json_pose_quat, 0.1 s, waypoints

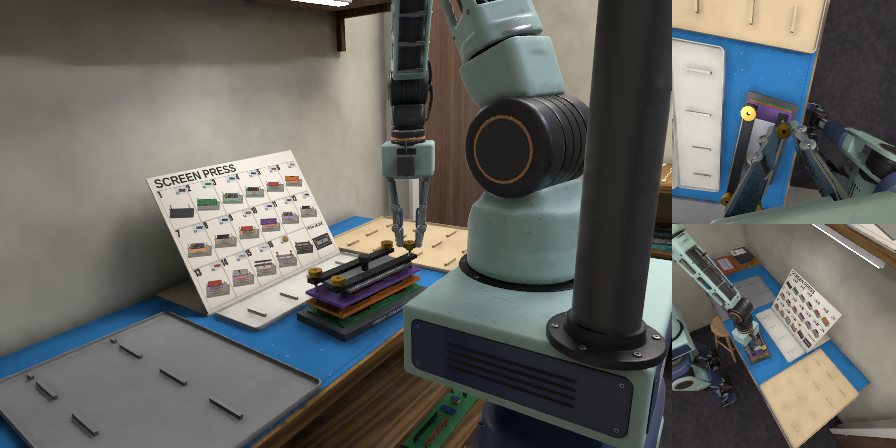R 325 -242 134, 0 0 -100, -91 -41 0, 23. Base. Camera -140 562 430, 60 -75 -28, -79 -62 -5
{"arm": {"position": [0.325, -0.242, 0.134], "rotation": [0.001, -0.840, 0.542, 0.003], "gripper": 0.023}, "base": [0.000, 0.000, 0.000]}

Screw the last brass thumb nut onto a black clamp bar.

{"arm": {"position": [0.329, -0.246, 0.134], "rotation": [0.001, -0.840, 0.542, 0.002], "gripper": 0.000}}
